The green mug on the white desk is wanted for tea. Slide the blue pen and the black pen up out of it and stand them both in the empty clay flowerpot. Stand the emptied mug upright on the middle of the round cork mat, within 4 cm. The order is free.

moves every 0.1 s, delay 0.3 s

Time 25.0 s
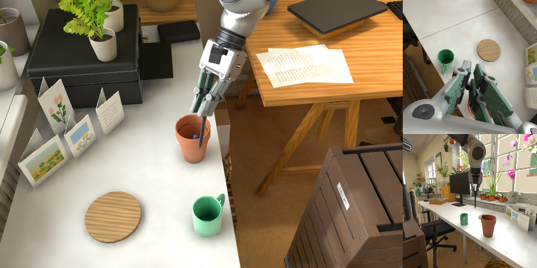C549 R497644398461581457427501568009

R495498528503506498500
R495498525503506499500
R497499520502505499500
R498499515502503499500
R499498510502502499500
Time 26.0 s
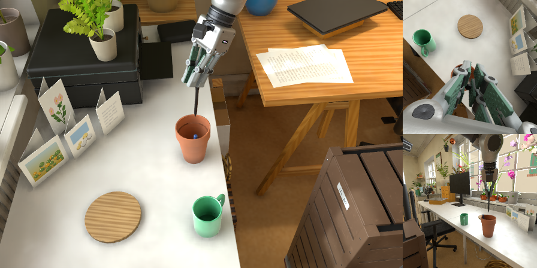C549 R492644421460586469439500579009

R501501499
R501504499
R501508499
R501511499
R501516499
R501520499500501501500
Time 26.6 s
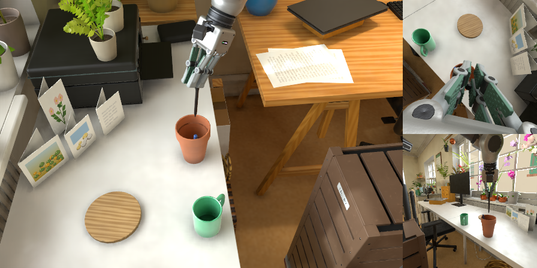C549 R492646421460586469439500579009

R501524499
R501527499
R501527499
R501527499
R501527499
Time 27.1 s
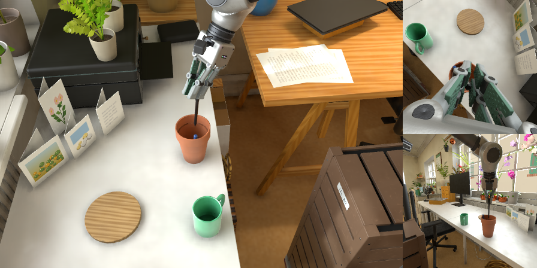C549 R492658421459586469440500580009

R501526499
R501524499
R501522499
R501519499
R501514499
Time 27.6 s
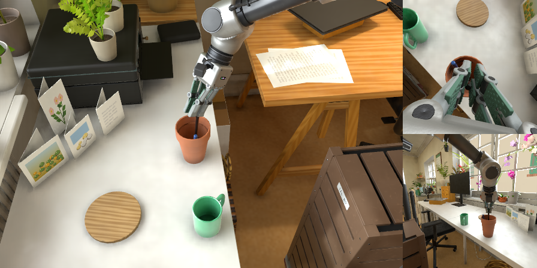C549 R492672421459586469440500580009

R501508499
R501504499
hold
hold
R501498499
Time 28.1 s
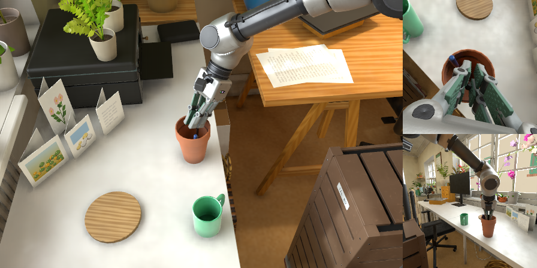C549 R492682421459586469440500580009

hold
R501498499500500500515
R501498499500500500513
hold
hold
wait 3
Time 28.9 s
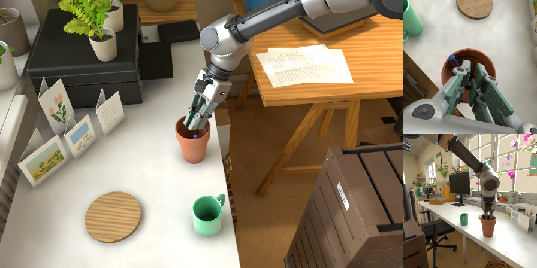C549 R492683421459586469440500580017

hold
hold
hold
R501495500
R501492500
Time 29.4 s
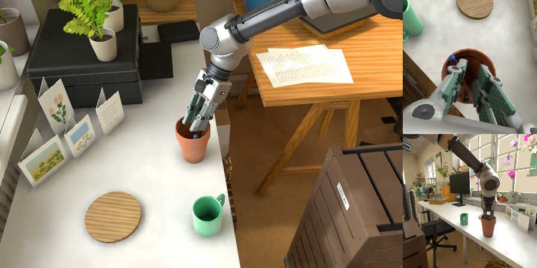C549 R492683421459586469440500580022

R501486499
R502480499
R502473499
R502468497500500500540
R505466490499499501540
R508468482497498503540
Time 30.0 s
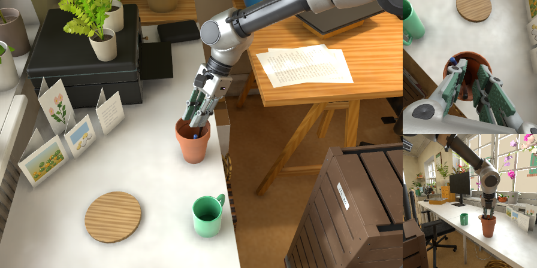C549 R492678421459586469440500580022

R512480472496497505540
R515492465495496506540
R516499462494496506540
R516501463493496506540
R517501463493496506540
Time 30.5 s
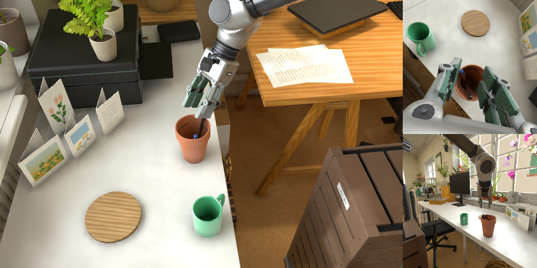C549 R495663414456583466438500578053

R518502462494495506540
R517503462494495506531
R514506463494496506500
R511512464494496506500
R508517465494496505500
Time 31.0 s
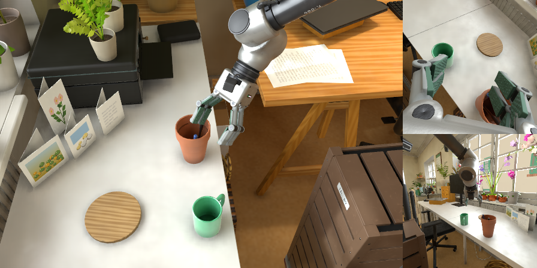C549 R503664393450573454432500573097

R504522468495497504500
R499527472497498503500
R496532477498499502500
R493534481
R490534485499499501500
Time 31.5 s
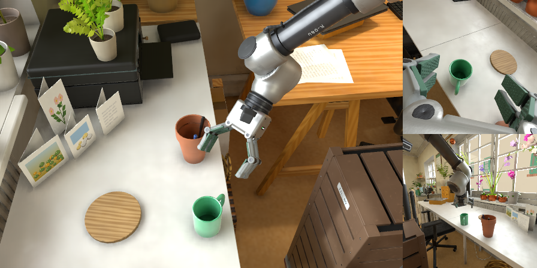C549 R508672374447563444428500569105

R489534487
R490532488
R491529488
R492524491
R494519493
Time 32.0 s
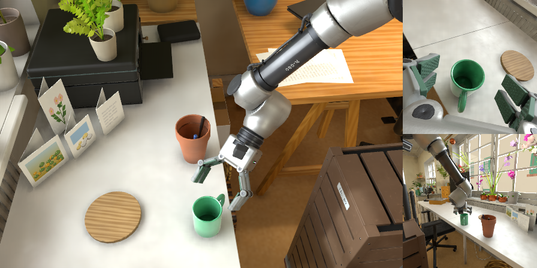C549 R502692364447561442426500568105

R497512495
R499507497
hold
R500500499
hold
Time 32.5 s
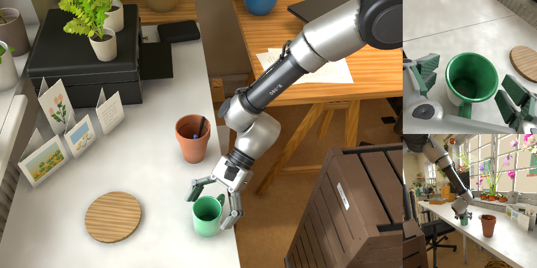C549 R499703360446561442426500568105

hold
R501498499500500500460
R501498499500500500460
R501498499500500500460
hold
R501498500500500500460
R501499500500500500472
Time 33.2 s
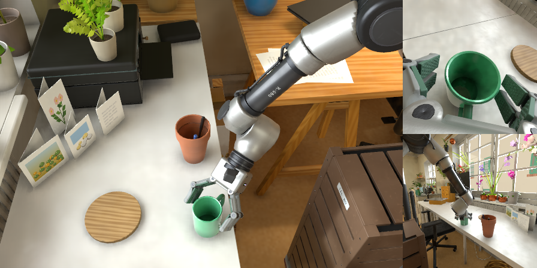C549 R499704360446561442426500568105

R501499499
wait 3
R501497499
R501495499500501500500
R500491499
R500487499
R500483499500501500500
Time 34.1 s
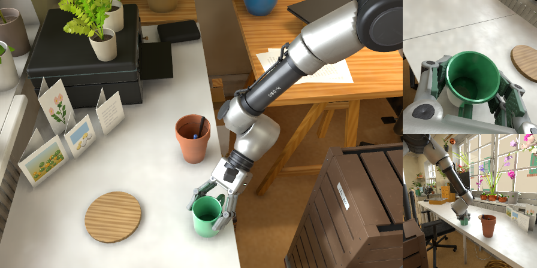C549 R499704360446561442426500568071

R498480500501502500500
R492479501501503500500
R485480501500504501500
R478485501500505501500
R473491502500506500500
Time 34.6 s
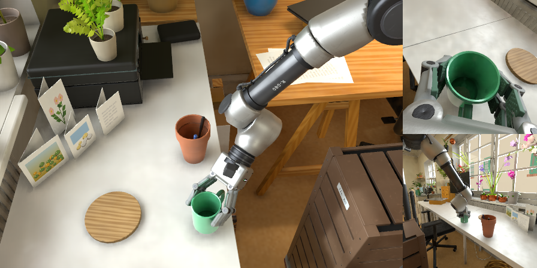C549 R498697360445561443428500570071

R471495502500506500500
R471497502500505501500
R472498502500506501500
R472498503500506500500
R471497503501506500500
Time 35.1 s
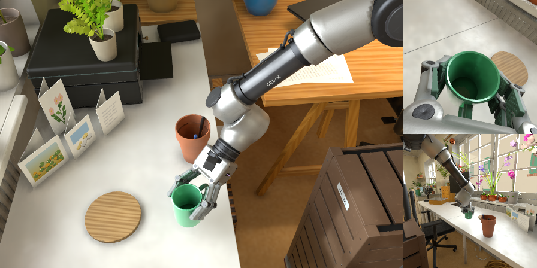C549 R485691361440561448435500576071

R471497503501506501500
R471497502500506501500
R471498503500505501500
R471498503500505501500
R472498502500506500500
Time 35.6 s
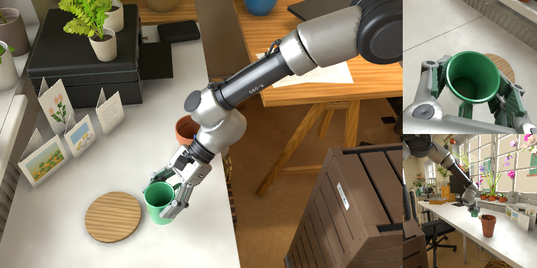C549 R469691363435561455443500582071

R472498502501506500500
R471497502501506501500
R471497503500506501500
R472499502500506501500
R474503502501505501500
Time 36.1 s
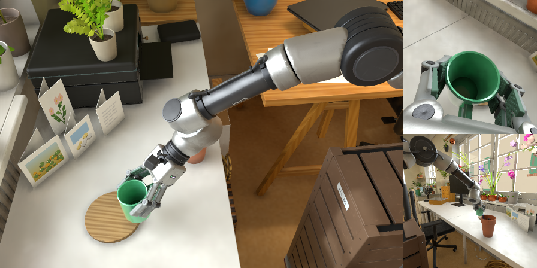C549 R453692365432561461450501587071

R478508501501505501500
R486512501
R493514500500502501500
R498513500
R500510500
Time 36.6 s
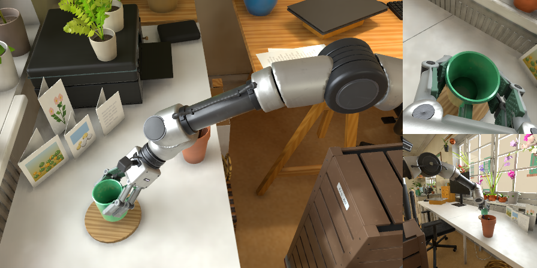C549 R438694366428561467459500591071

R501505500
R502503500
R502501500
hold
hold
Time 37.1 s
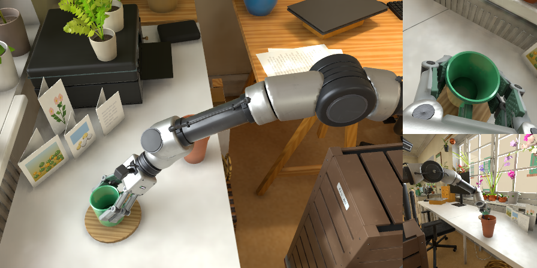C549 R435701367427561469460500592071

R502503499
R502504499
hold
hold
R501502499
R501500499500500500533
R501499499
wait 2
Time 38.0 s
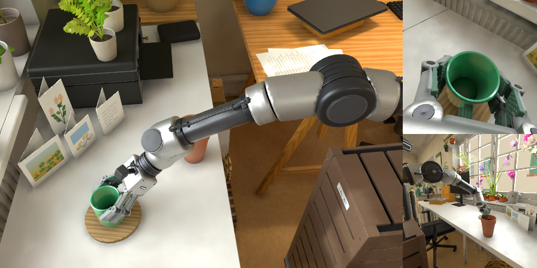C549 R435701367427561469460500592071

hold
hold
hold
hold
R502496500
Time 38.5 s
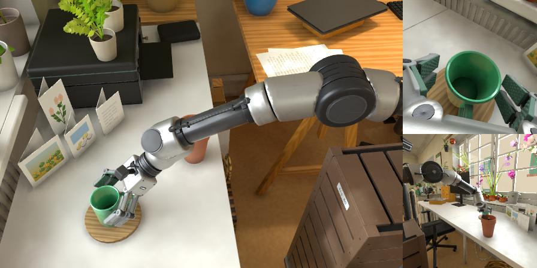C549 R435701367427561469461500592104

R504493501
R507489502
R510485503
R513479504
R516475506
R517471507
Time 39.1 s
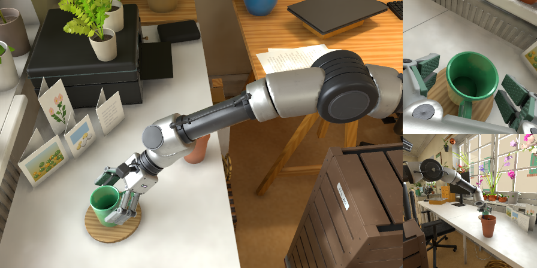C549 R437699367427560469461500592104

R518469507
R519468506
R519468507
R519468507
R519469507
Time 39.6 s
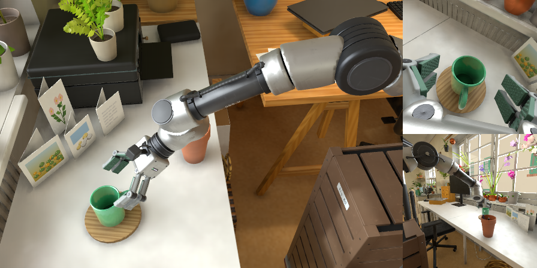C549 R444685371426560469461500592104

R518470506
R516473506
R513478504
R511483503
R507487502
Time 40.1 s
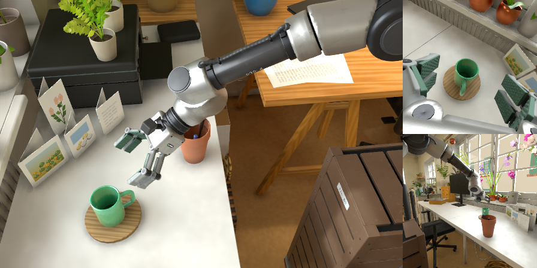C549 R454669375427560469461500592104

R505491501
hold
hold
hold
hold
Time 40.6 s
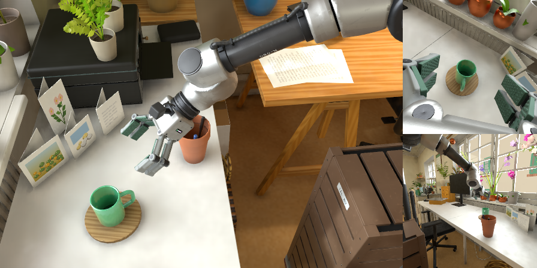C549 R459661377427561468460500592104

hold
hold
hold
hold
hold
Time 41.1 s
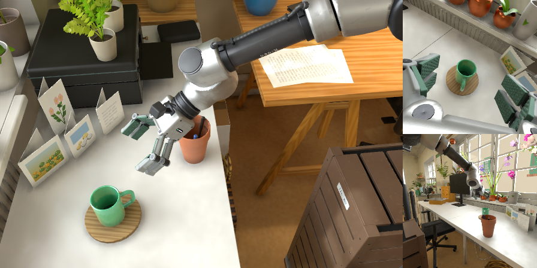C549 R459661377427561468460500592104

hold
hold
hold
hold
hold
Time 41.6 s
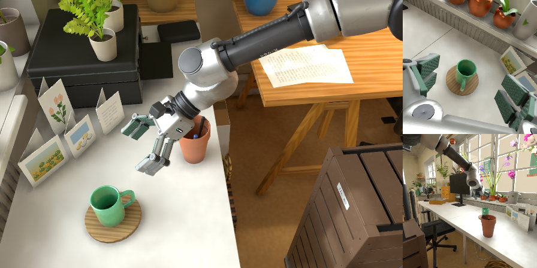C549 R459661377427561469460500592104

done
